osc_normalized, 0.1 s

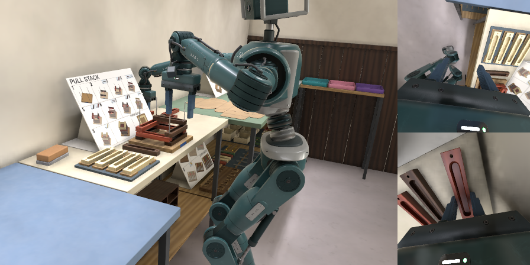R 593 -343 26, 0 0 -100, 92 -38 0, 30. L 290 330 225, 0 0 -100, 93 -37 0, 66. Base. Camera 108 1356 493, 11 -95 -30, -99 -13 6

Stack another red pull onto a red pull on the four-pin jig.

[-0.002, 0.001, 0.073, 0.000, 0.000, 0.000, 0.64, 0.000, 0.000, 0.000, 0.000, 0.000, 0.000, -0.20, 0.000, 0.000, 0.000]
